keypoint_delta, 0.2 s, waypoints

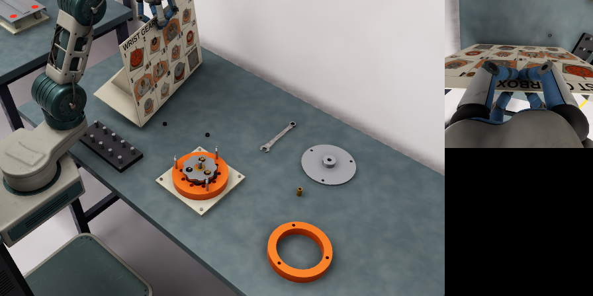R -198 829 1343, 8 100 -4, -93 6 -35, 7, tips 0 -14 153, 12 0 152, 0 12 152, -12 0 151. Base. Camera 1966, 0 72 69, 100 0 0

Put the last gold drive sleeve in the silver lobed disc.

R503478498496500498508500502t500503498i489501493m500490494r509501494
